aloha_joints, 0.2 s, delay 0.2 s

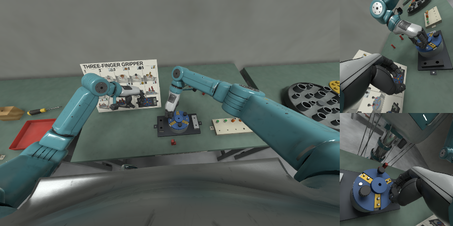R joints 63 7 -75 49 96 -89 -108, 429 -43 102, 1 0 -100, -82 58 -1, 15, tips 14 33 124, 24 63 125, 6 62 124. L joints 31 29 -31 104 49 -75 -12, 466 139 171, 0 0 -100, -64 76 0, 30, tips 15 -24 124, 24 -70 125, 6 -69 125. Torso joints 458. Base. Camera 97 -5 650, 53 -4 -85, -8 -100 0
[0.540, 0.509, -0.547, 1.818, 0.863, -1.314, -0.215, 0.32, 0.015, -0.024, 0.124, 0.024, -0.070, 0.125, 0.006, -0.069, 0.125, 1.091, 0.119, -1.301, 0.854, 1.670, -1.555, -1.880, 0.15, 0.014, 0.033, 0.124, 0.024, 0.063, 0.125, 0.006, 0.062, 0.124, 0.458, 0.000, 0.000, 0.000]

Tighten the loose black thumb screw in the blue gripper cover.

[0.538, 0.509, -0.547, 1.817, 0.863, -1.313, -0.215, 0.32, 0.015, -0.024, 0.124, 0.024, -0.070, 0.125, 0.006, -0.070, 0.125, 0.933, 0.459, -1.255, 1.445, 1.445, -1.012, -0.853, 0.00, 0.017, 0.047, 0.120, 0.023, 0.055, 0.123, 0.006, 0.056, 0.122, 0.459, 0.000, 0.000, 0.000]
